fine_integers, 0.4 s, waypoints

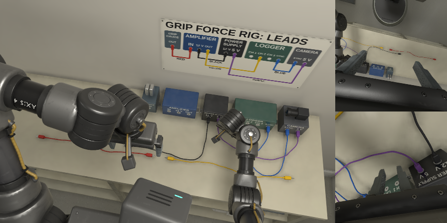R 615 -212 76, 23 -11 -97, 45 89 0, 27. L 304 89 547, 0 0 -100, 0 100 0, 110. Base. Camera 57 -42 1235, 47 9 -88, 18 -98 -1
61536,-21238,7586,6745,28094,-823,2695,30412,8931,54671,17,-31409,30,11000,0,0,0

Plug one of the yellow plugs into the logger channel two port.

56247,-32961,6823,13255,25850,-1721,2695,30403,8909,54672,16,-31415,22,11000,-6,0,-4
